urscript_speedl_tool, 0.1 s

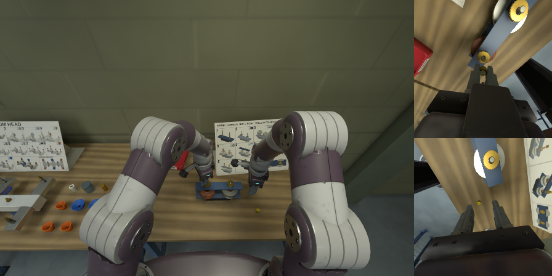R 191 664 385, 1 100 0, 13 -1 99, 43. L -16 668 418, 1 100 1, 43 0 -90, 17. Base. Camera 832, 0 70 72, 100 0 0

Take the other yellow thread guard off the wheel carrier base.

speedl(in_tool([0.208, 0.079, 0.006, 0.00, 0.00, 0.00]), a=5) # right
rq_move(138) # right
speedl(in_tool([-0.173, 0.040, 0.091, 0.01, 0.03, 0.57]), a=5) # left
rq_move(255) # left
set_base([0.000, 0.000, 0.00])
